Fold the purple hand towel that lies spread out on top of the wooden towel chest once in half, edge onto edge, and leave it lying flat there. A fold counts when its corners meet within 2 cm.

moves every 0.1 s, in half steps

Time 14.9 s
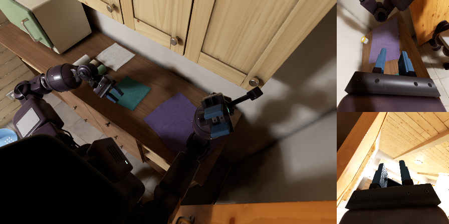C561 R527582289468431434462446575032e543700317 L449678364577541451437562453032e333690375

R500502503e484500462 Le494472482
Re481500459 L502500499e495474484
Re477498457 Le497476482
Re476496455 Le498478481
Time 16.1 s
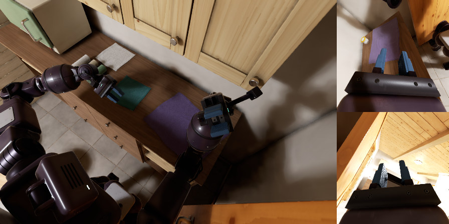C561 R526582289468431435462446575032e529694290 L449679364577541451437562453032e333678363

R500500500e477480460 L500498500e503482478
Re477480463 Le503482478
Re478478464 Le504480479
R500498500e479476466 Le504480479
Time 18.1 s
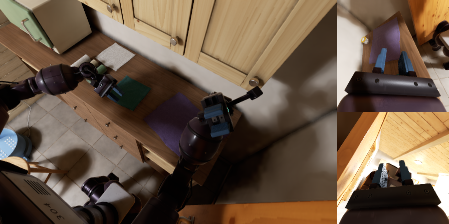C561 R526582289468431435462446575032e511672263 L449678364577542451437562453032e338657346

Re495488494 Le502488496
R500498500 L500498500
Re498492497 Le500492497
Re498492497 L501498502e502492499
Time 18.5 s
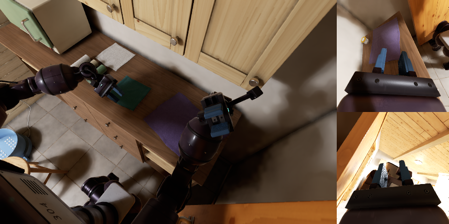C561 R526582288468431435462446575032e510670262 L449678364577542451437561453032e338655345

Le502490499
hold
hold
L500500500499500498500
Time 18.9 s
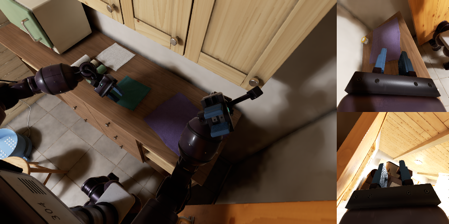C561 R526582289468431435462446575032e510669261 L449678364577542451437561453032e338654345

hold
hold
R502500503496502505500 L504502499497496500500
R516510515476508528500 L525520496474472499500
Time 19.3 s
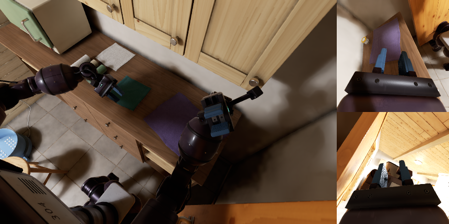C561 R526581289468431435462446575032e510670261 L449678364577541451437562452032e338654345

R533524530453516553500 L545542493448448497500
R541542544434524565500 L555552496429432496500
R541556554424526562500 L554552502421428495500
R533574560417526556500 L549548508416426496500
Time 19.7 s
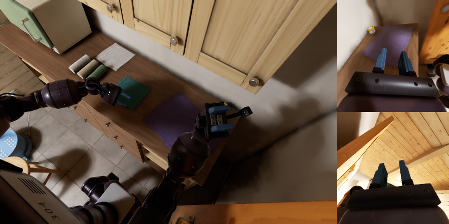C561 R534589297496404473493473596032e496682251 L459688364594522475469531410032e340666336

R525590563412526549500 L544548512412428496500
R516604561409524542500 L540542513412430496500
R509616558408518537500 L537542512412434496500
R506626551408514534500 L536538511415438497500
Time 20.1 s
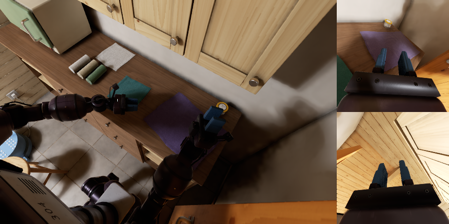C561 R538609309527409532509535593032e480693234 L468697366598516513517472406032e343671333

R503632543411512532500 L532538509416442498500e536464551
R504640532413510531500 L531538504420446503500e546464551
R507644522414510532500 L531538501423450508500e554470545
R512650513415510537500 L532538499430454513500e559472541
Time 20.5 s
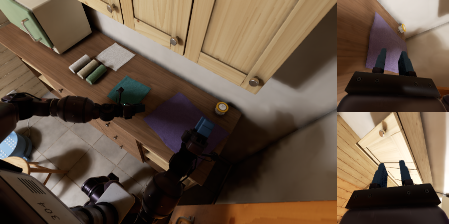C561 R539637316549452573501584555032e474698218 L474704367587532537548429449032e352665342

R516654508419510539500e483504470 L529536495433458518500e562474536
R516660501421512542500e482500489 L524536495438460521500e563474533
R517662492421512545500e486498505 L520538493441462525500
R514660485421512545500e494498519 L515538494446464528500
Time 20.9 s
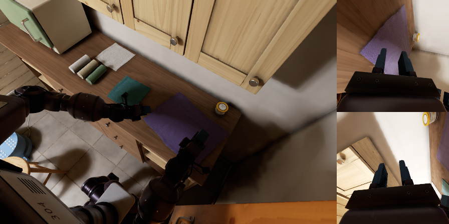C561 R542669316561513578475597503032e470698214 L479712367569561540566425500032e365660348

R510658480421512545500e503496530 L510534493450464533500
R505650476421512545500e513494540 L505530494454464535500
R498638471421508545500e523490547 L502526493457466535500
R491622469423504544500e531488551 L500522493459466536500
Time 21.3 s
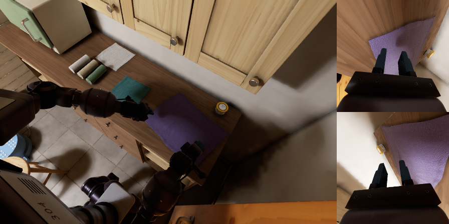C561 R543700311553569550446573457032e472697221 L480719365542586530576449540032e378656351

R489606466424500542500e540486553 L498516491461466535500
R486584465426498541500e545484553 L500510490466468531500
R487562467435496539500e545482549 L503506490471470527500
R492532479459496526500 L502500493483482518500
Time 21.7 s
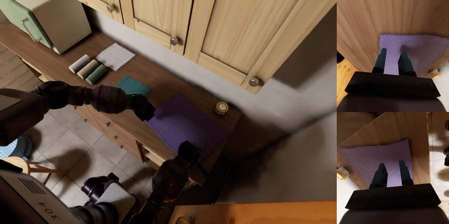C561 R541719305528596507432525431032e481694231 L481721364516598514571478567032e390655350

hold
hold
L498500501500500500500
hold
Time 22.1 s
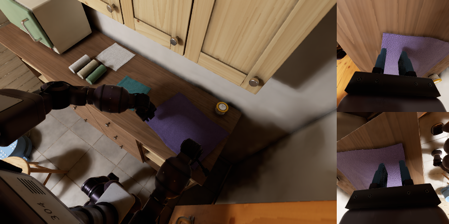C561 R540720303523597501431517429032e482693233 L480721363512598512570483570032e392655350

hold
hold
R498502501
R500504503
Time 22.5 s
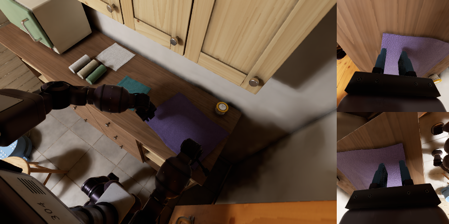C561 R541720304523597501431517429032e482693233 L480721363512599512570483570032e392655350

hold
hold
hold
R505526494495500514500 L494528505492500509500
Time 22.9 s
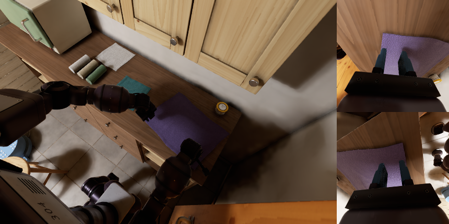C561 R541721304523597501431517429032e482693233 L480721363512599512570483570032e392655350

R509552488492500526500 L487556510485500516500
R510558490492500529500 L490560507482500519500
R503546498495500524500 L498544501485500514500
R498530501498500514500 L500530500490500507500
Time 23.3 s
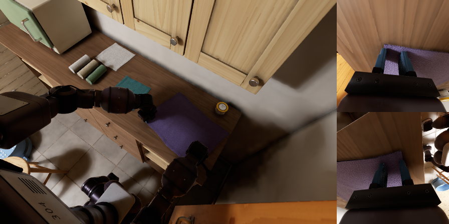C561 R542732302504600496430500429032e487692236 L479732364501600500571499571032e398657346

R499524498499500506492 L498526501497500502492
R499514498 L498514501
R499512498499500498490 L497510500501500502490
R498512497 L497512500
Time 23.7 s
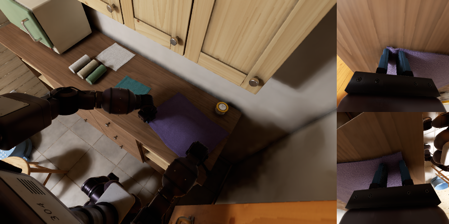C561 R542733302504600496430500429025e487691236 L479733365500600500571500571022e400657345

L498512497500500500490
R499512496500500500490 L495510496500500500490
R499512496498500501490 L495510496498500501494
R499512496497502500494 L496512498498500501494
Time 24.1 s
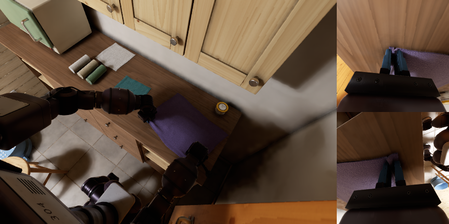C561 R541733302504600497430500429012e487691236 L478733364500600500571500571012e400658345

R499512496497502500494 L497510500498500501494
hold
hold
hold
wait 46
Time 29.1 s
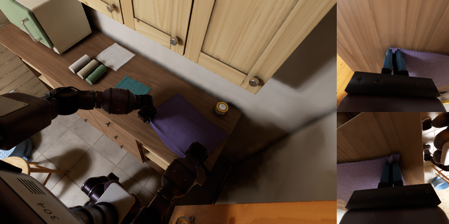C561 R541733302504600497429500429005e487691236 L478733364500600500571500571008e400658345

R494488492506500485500 L492488493510498490500
R489464486511498472500 L486462488520498480500
R480442480515498464500e448522451 L478440481526500475500
R477432477515500464500 L476430478526500475500
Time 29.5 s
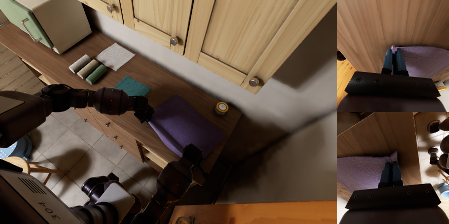C561 R539726300519598503431516429005e480695229 L476726362511599511570484570008e389657349

R479434476513500465500 L477434477525500476500
R479438476511500469500 L476436478520500477500
R476442475514500472500 L475442477519500478500
R476450475516498478500 L476448478518500481500
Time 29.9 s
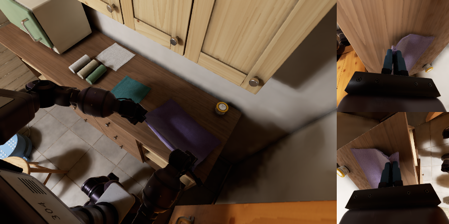C561 R535714296538592511437535431005e472697220 L472715358525594525566465566008e374656352

R480460477515498484500 L479460478518498484500
R486470481513498488500 L482468483513498488500
R490482487508500491500 L487484490507500492500
L495494496
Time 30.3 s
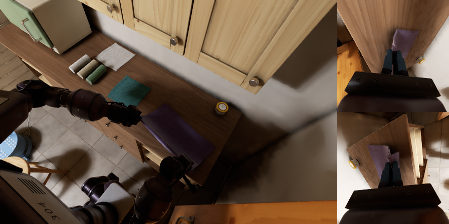C561 R531706291549585521443549435005e467698212 L468706354535587535561450562008e367656352

hold
hold
hold
hold
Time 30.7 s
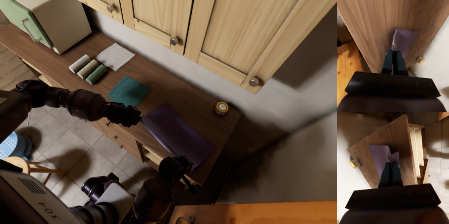C561 R531706291549585521443550435005e467698212 L468707353535587535561450562008e367656351

hold
R534510532 L532512529503500500500
R564522562503498500500e550492553 L562522559
R582532576504498502500e560488563 L579532571502500499500
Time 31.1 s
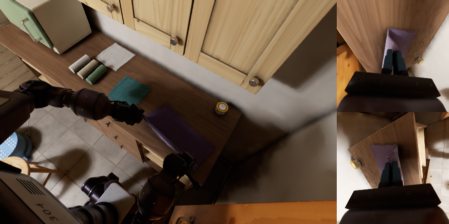C561 R535707295549584521443550435005e472698217 L471708357535586536561450561008e373656352

R575536569504498502500 L572534566
R563534560504500499500 L559536555
R557538555504500499500 L554538552502500499500
R553542547504498502500 L549542545503500498500
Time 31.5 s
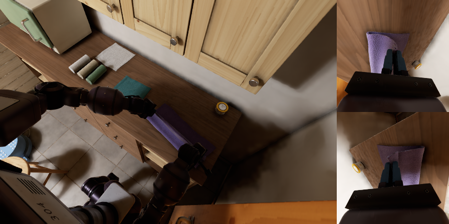C561 R551716310548584524443551436005e484695227 L487716371536586536561449561008e387656350

R544540542504498502500 L543542537
R534536532504498499500 L535538529
R528536527504498499500 L528534524
R522534519504500502500 L522532519500500497500
